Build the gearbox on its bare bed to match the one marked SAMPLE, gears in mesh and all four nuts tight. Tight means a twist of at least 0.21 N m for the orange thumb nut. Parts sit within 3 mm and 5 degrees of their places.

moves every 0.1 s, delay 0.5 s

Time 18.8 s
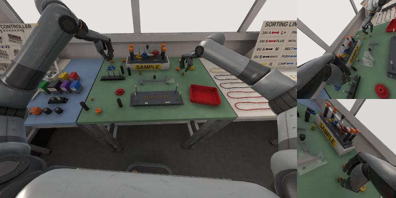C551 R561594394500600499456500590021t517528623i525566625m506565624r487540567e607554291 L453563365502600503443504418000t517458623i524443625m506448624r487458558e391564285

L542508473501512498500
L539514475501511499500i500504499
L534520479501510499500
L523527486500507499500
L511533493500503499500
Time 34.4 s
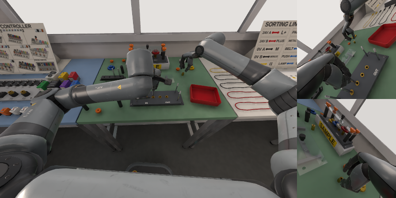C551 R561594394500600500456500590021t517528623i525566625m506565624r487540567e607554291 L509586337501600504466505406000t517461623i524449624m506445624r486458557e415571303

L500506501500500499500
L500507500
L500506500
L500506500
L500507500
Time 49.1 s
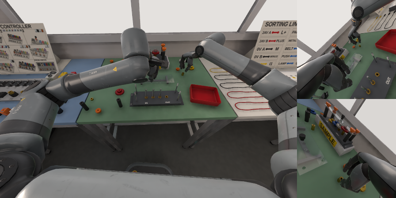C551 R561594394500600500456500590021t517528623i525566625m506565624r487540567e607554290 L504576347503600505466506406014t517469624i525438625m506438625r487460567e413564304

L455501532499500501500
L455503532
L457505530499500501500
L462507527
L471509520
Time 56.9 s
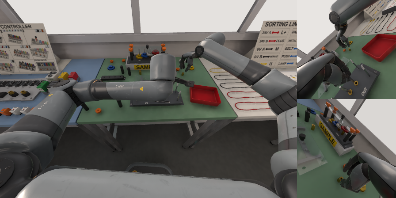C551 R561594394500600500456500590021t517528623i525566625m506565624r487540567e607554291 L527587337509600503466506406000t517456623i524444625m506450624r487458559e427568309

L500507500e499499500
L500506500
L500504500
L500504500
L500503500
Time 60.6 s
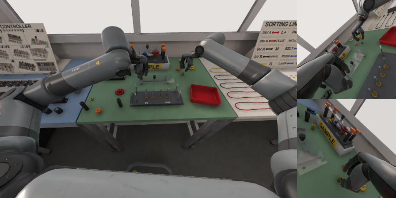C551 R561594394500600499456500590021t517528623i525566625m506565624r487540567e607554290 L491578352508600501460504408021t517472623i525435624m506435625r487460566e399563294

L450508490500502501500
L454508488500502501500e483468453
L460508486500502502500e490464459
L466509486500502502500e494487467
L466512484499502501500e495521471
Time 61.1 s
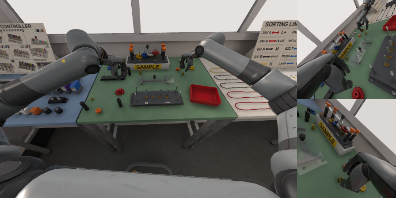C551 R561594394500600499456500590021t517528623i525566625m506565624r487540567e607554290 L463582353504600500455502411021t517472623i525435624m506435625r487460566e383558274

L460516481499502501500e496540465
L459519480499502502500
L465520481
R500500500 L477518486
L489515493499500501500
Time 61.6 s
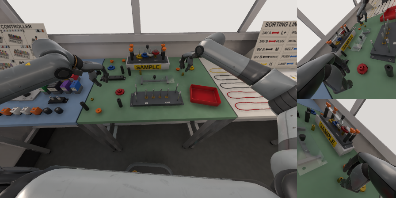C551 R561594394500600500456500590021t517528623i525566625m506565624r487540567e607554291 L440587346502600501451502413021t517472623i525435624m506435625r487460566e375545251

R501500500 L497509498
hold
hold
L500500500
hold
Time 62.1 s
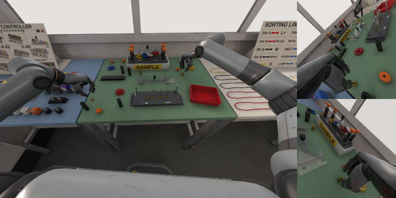C551 R561594394500600500456500590021t517528623i525566625m506565624r487540567e607554291 L422596336500600501449501414021t517472623i525435624m506435625r487460566e376562234

R500502500
R501505500
R501511500
R502516501
R501518500
R500516500
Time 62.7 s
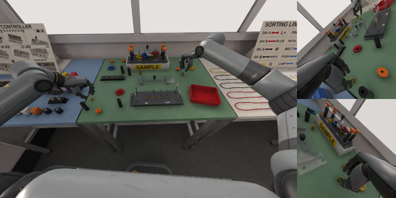C551 R561595394500600500456500590021t517528623i525566625m506565624r487540567e607554290 L421598336500600500448500414021t517472623i525435624m506435625r487460566e376563233

R500513500
R501508500
R500504500
R500501500
hold
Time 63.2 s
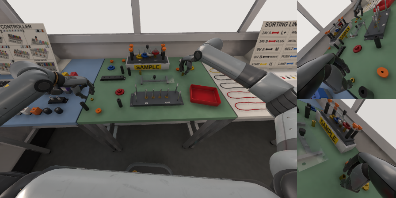C551 R562601394500600499456501590021t517528623i525566625m506565624r487540567e607557290 L421598336500600500448500414021t517472623i525435624m506435625r487460566e376563233

Rt500504500i500495500m500496500
Rt500505500i499494500m500495500
Rt500505500i499494500
Rt500504500i499495500m500495500
Rt500504500m500496500
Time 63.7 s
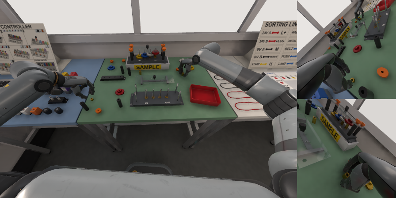C551 R562605394500600499456500590021t517528623i525566625m506565624r487540567e607558290 L421598336500600500448500414021t517472623i525435624m506435625r487460566e376563233

Rt500501499i500498499m500500499
Rt501505498i500497498m500499498r500500498
Rt501509497i500495498m500497498r500500497
hold
Rt500506499i500497500m500497500r500500497
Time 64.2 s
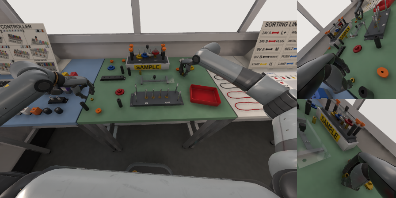C551 R562605394500600500456500590010t517533624i525559625m506560625r487540567e607558290 L421598336500600500448500414021t517472623i525435624m506435625r487460566e376563233

Rt500505499i500498499m500497499r500500497
Rr500500497
Rr500500497
R500498499
R499492499r500501497
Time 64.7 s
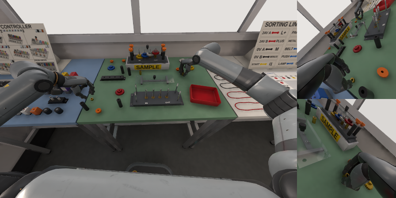C551 R562605394500600499456500590008t517535623i524557625m506560624r487540564e607558290 L421598336500600500448500414021t517472623i525435624m506435625r487460566e376563233

R496485496
R489476487500498500500e507488496
R482471478500496500500r500501499e511486491
R476473470500495500500t501506498e512488489
R472477465500495500500t501507497i500497499m500496498r500501499e511491489
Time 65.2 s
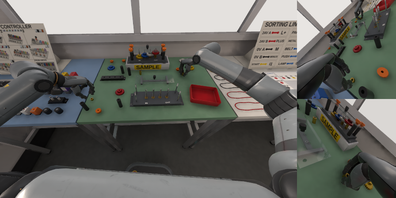C551 R562605394500600499456501590008t517534623i524558624m506560624r487540560e607558290 L421598336500600500448500414021t517472623i525435624m506435625r487460566e376563233

R470480464500494500500t501508497i500496499r500501499e510491489
R469483463499494501500m500495498
R468485462499494501500
R468486461499494500500t500507498
R469488462499494500500
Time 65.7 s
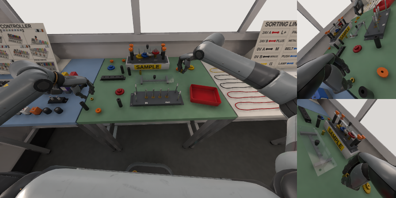C551 R553591383500600500451500587008t517535623i524558624m506560624r487542557e611552287 L421598336500600500448500414021t517472623i525435624m506435625r487460566e376563234

R468489462499493500500
R467490461499493500500
R469491462500494500500
R472493467500495501500e499494502
R477496473499496501500e497496504
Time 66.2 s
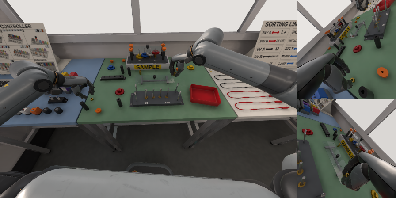C551 R536582363500600501442500582007t517535622i524557624m506559624r486543557e616549282 L421598336500600500448500414021t517472623i525435624m506435625r487460566e376563234

R485499482499497500500
R492501490t500505499i500499500m500496498
R496501495t500504499
hold
R500500500500499500500
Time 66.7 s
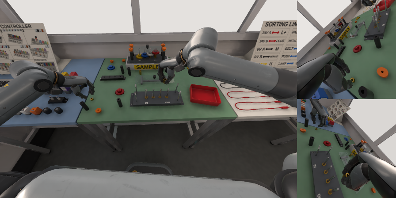C551 R520578343500600501434499575007t517535622i524557624m506559624r486543557e616547282 L421598336500600500448500414021t517472623i525435624m506435625r487460566e376563234

hold
hold
R501503500
R501507500t500506499
R501512500i500498499
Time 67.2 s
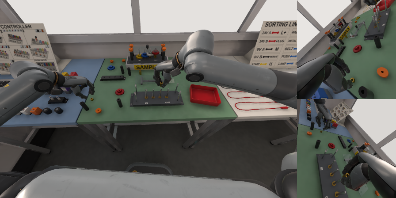C551 R517579339500600500432500573008t517534623i524557624m506559624r486543557e615547283 L421598336500600500448500414021t517472623i525435624m506435625r487460566e376563234

R501516500
R500513500t500507498i500497499m500495498
R500508500
hold
hold
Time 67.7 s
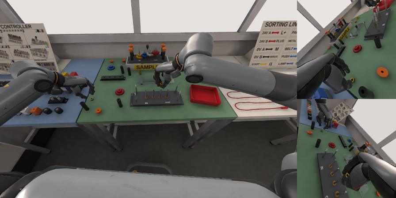C551 R517581339500600500432500573007t517534623i524557624m506559624r486543557e615548283 L421598336500600500448500414021t517472623i525435624m506435625r487460566e376563234

hold
R500504500
R500509500
R500517500
R500523500
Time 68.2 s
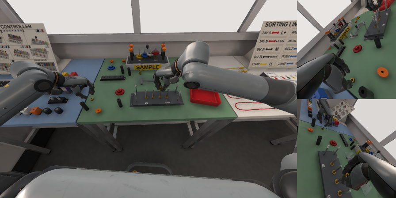C551 R517586339500600500432500573007t517535623i524557624m506559624r486543557e615550282 L421598336500600500448500414021t517472623i525435624m506435625r487460566e376563234

R500524499
R500522499
R500516500
R500510500t500505499i500498500m500496499
Rt500502500i500499500m500499500
R500501500t500499500i500501500m500501500
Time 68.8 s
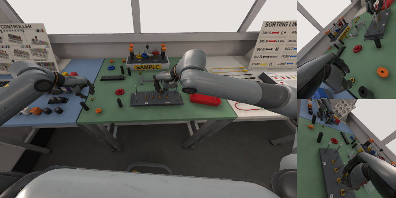C551 R517593339500600500432500573007t517535623i524557624m506559624r486543557e615554282 L421598336500600500448500414021t517472623i525435624m506435625r487460566e376563234

Rt500499500
Rt500498500i500502500m500502500
Rt500498500i500503500m500502500
Rt500496500i500505500m500505500
Ri501506500m500503500r500499502
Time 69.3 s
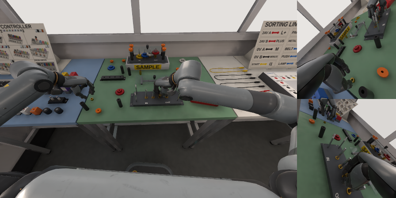C551 R517600339500600500432500573008t517534623i524557625m506560624r486543557e615558281 L421598336500600500448500414021t517472623i525435624m506435625r487460566e376563233

Rr500499505
Rr500498506
Rt500499500r500498506
Ri500501500m500501500r500499505
R500499500r500500504
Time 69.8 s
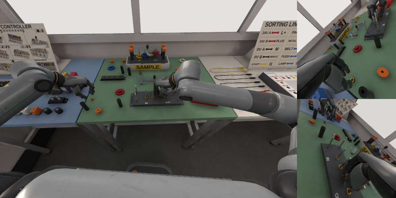C551 R517600339500600500432500573014t517531624i525560624m506563624r486543557e615558281 L421598336500600500448500414021t517472623i525435624m506435625r487460566e376563233

R500493500
R500484500
R500471500
R500461500
R501463500e500478503
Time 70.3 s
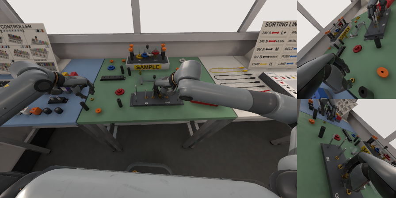C551 R517600339500600500432500573020t517529624i525565624m506565624r487540564e615558281 L421598336500600500448500414021t517472623i525435624m506435625r487460566e376563234

R502470503500501500500t500497500i500503500m500503500 Le500501500
R511480513500505500500t500494500i501506500m500506500
R520489523499508500500
R528496532499511500500
R532498539500513500500 L500500500
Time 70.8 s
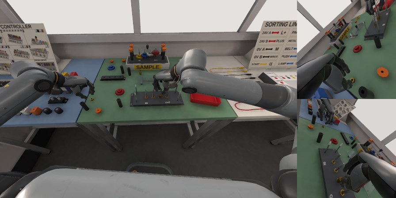C551 R517588339500600500432500573021t517528624i525566624m506566624r487540567e615552282 L421598336500600500448500414021t517472623i525435624m506435625r487460566e376563233

R534501541501514500500
R535503541501514500500
R535505541500514500500
R534506541500514500500
R533507541501514499500
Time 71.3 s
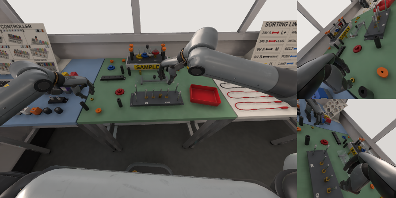C551 R525579348500600499440501580032t516523624i526571624m506571624r487540567e616546282 L421598336500600500448500414021t517472623i525435624m506435625r487460566e376563234

R534507540501514499500
R534507540501513499500
R534508540501513500500
R534510540501514500500
R533511541500514499500
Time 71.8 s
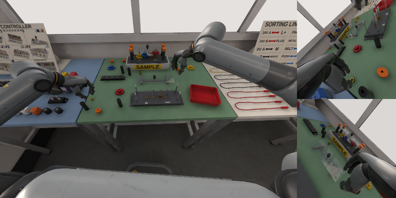C551 R546580373499600499466500594033t516523624i526572625m506572624r487540567e613548284 L421598336500600500448500414021t517472623i525435624m506435625r487460566e376563233

R533511541501514499500e478502520
R532513539501513499500e476500519
R528514535501512499500
R523514529501510499500
R515512520501507499500
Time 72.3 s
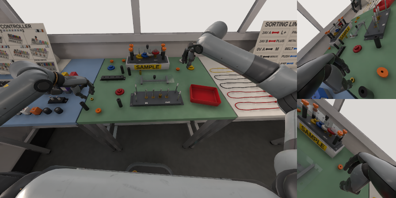C551 R562584393499600499488501599033t516523624i526572625m506572624r487540567e608550290 L421598336500600500448500414021t517472623i525435624m506435625r487460566e376563233

R508510510
R503505504502501499500
hold
hold
R500500500500500500500
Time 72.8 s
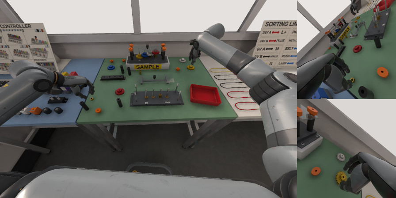C551 R579591413499600499512502599033t516523624i526572625m506572624r487540567e594551301 L421598336500600500448500414021t517472623i525435624m506435625r487460566e376563233

hold
hold
hold
hold
R499500500
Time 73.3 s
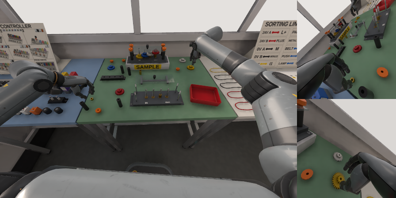C551 R581594416500600500515500599033t516523624i526572625m506572624r487540567e591552302 L421598336500600500448500414021t517472623i525435624m506435625r487460566e376563233

hold
R499500500
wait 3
L500502500
L500506501
L500511502
L500515502
L500516501
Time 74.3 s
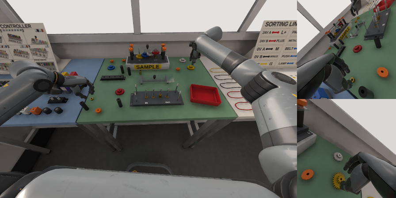C551 R581594416500600500515500599033t516523624i526572625m506572624r487540567e591552302 L421598336500600500448500414021t517472623i525435624m506435625r487460566e376563233

L500515500
L500511499
L500507499
hold
hold
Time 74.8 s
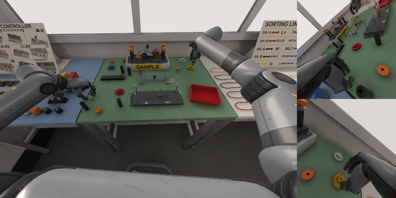C551 R581594416500600500515500599033t516523624i526572625m506572624r487540567e591552302 L421603336500600500448500414021t517472623i525435624m506435625r487460566e376563234

R500500501 L500500500t501496500i500503500m500505500
hold
Lt500496500i500503500m500505500
Lt500496500i500503500m500505500
Lt500496500i500503500m500504500
Lt500496500i500503500
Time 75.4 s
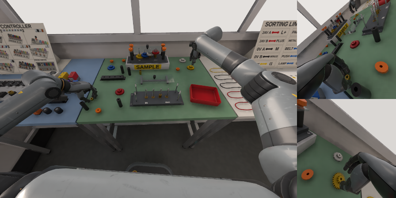C551 R581594416500600500515500599033t516523624i526572624m506572624r487540567e590552303 L421607336500600500448500414021t516472623i525435624m506435625r487460566e376564233

L500500500t500501500i500504500m500501500
Lt500498499i500499500m500502499
Lt501494498i500501499m500504498r500499499
Lt501489497i500502499m500505498r500500497
Lt501491498m500504498
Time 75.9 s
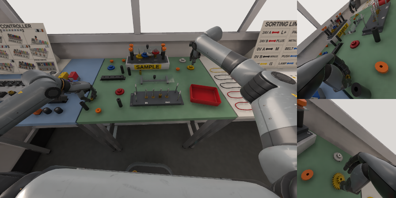C551 R581594416500600500515500599033t516523624i526572625m506572624r487540567e590552303 L421607336500600500448500414010t517467624i525440624m506442625r487460566e376564233

L500499500t500495499m500503499r500500497
L501494500r500500497
L502486501r500500497e499494503
L510476504500501500500r500500497e497487509
L519469507
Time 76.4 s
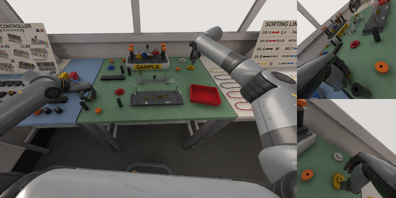C551 R581594416500600500515500599033t516523624i526572625m506572624r487540567e590552303 L421607336500600500448500414007t517465623i525440624m506443624r487460565e376564233

L530468510500501500500t500494498r500499497
L537471512500501500500
L540475511501501500500t500493498i500504499m500505498
L540480510501501500500t501492498i500505499r500499499
L541482509500501499500t501491498m500506498e506492535
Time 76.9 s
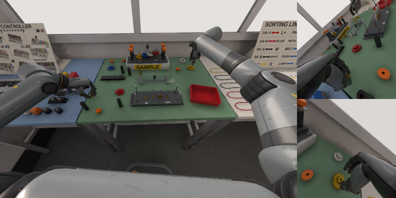C551 R581594416500600500515500599033t516523624i526572625m506572624r487540567e590552303 L424599338500600500448500415007t517465623i525440624m506443625r487460560e376562235

L544484508500502499500m500505498r500499499e509517541
L549486506r500499499e514524546
L550487504500502500500
L551488501
L551491498501502500500
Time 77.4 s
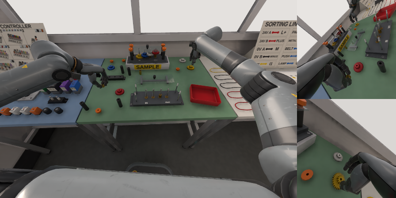C551 R581594416500600500515500599033t516523624i526572625m506572624r487540567e590552303 L444586343499600500446499416007t517465623i525441624m506443625r487458557e375547251

L550492496
L549493494500502499500
L549495491500502499500
L549497489500502500500
L545500487
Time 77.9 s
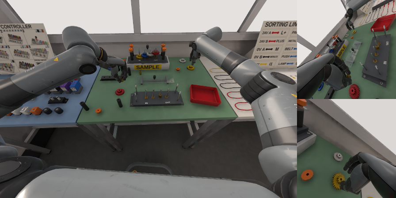C551 R581594416500600500515500599033t516523624i526572624m506572624r487540567e590552303 L470579346499600500444499417006t517465624i525441625m506444625r486457556e384556275

L539503487501501500500
L527506490501501499500
L515507494500501499500
L506506497
hold
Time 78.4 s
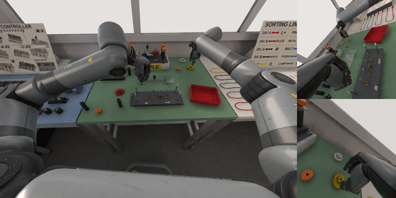C551 R581594416500600500515500599033t516523624i526572625m506572624r487540567e590552303 L497576342499600500441499420006t517465624i525441625m506444625r486457556e400560296

hold
L500500500
L500504500
L500508500
L500514500
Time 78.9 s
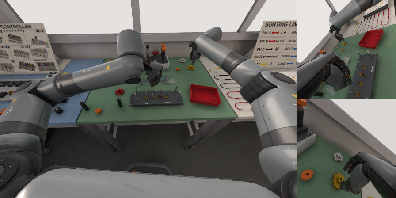C551 R581594416500600500515500599033t516523624i526572625m506572624r487540567e590552303 L508579338500600500440500420006t517465624i525441625m506444625r486457556e409562302

L500518501t500492497m500504498
L500515500
L500509500
L500504500
hold
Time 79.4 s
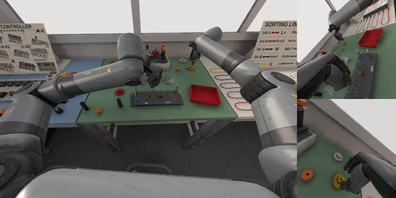C551 R581594416500600500515500599033t516523624i526572625m506572624r487540567e590552303 L508582338500600500440500420006t517465624i525441625m506444625r486457556e409563302

hold
L500504500
L500509499
L500517499
L500523500
